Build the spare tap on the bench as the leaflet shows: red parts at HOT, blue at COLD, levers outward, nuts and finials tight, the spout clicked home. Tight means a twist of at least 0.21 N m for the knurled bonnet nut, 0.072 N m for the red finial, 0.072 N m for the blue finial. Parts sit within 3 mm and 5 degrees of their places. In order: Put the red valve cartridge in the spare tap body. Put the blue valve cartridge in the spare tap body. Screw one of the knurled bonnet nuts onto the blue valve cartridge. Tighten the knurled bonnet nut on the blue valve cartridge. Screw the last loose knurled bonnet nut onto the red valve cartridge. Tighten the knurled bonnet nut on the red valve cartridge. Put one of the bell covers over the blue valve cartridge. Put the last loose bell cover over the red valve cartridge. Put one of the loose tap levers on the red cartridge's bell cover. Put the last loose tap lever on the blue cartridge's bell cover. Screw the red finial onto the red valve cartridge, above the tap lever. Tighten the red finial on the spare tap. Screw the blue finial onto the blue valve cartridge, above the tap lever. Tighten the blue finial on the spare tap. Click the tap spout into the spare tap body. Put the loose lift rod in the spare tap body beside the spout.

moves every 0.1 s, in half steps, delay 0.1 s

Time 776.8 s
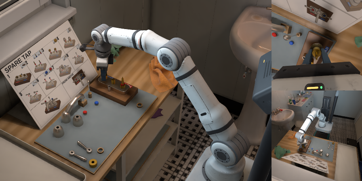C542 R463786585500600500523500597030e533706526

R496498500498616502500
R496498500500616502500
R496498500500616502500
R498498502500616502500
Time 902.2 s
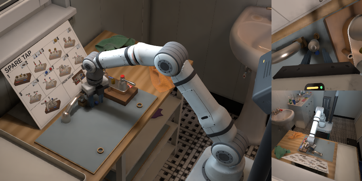C542 R456801557499600500577501564038e529703514

R500498500500500500470
hold
hold
hold
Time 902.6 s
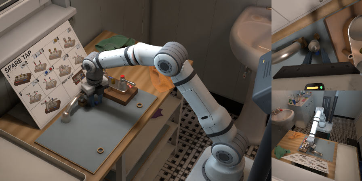C542 R455801557499600500577501564025e529703514

hold
hold
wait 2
R502486500500498500500
R502468502500492500500
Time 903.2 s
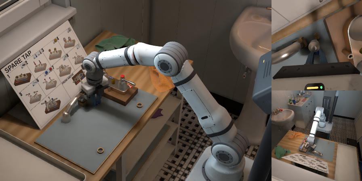C542 R456801557499600500577501564017e529703514

R503440510500480500500
R505422520500470500500
R508414534500464500500
R513416545500460498500
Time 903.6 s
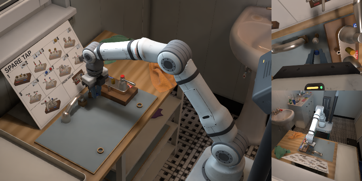C542 R456788560499600500566501575017e532700514

R514422557500460498500
R516428565500460500500
R519438573500460500500
R521450577502462500500
